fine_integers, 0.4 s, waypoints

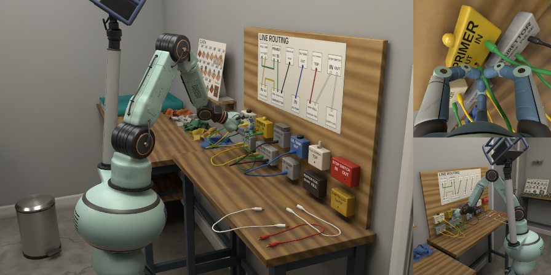R 550 203 155, 87 -5 -48, -48 3 -88, 8, tips 0 -11 131, 11 5 131, -11 6 132. Base. Camera -290 -1508 714, 33 90 -29, 94 -35 -2
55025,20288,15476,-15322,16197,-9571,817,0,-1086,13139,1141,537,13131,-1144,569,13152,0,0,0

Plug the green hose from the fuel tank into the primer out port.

55431,20504,15310,-15317,16122,-9576,0,0,-386,12639,-59,-63,12331,56,-31,12352,0,53,0
